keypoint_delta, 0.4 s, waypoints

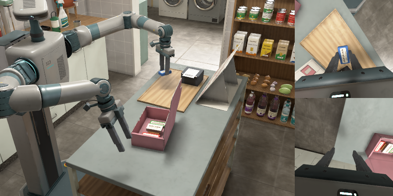R -103 811 974, 33 94 -11, 29 1 96, 75. L 93 860 1702, 0 100 0, -56 0 83, 39. Base. Camera 992, -1 52 85, 100 1 0

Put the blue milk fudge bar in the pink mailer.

R500501499500499500500499500 L478497343531499501469500501 B500500500
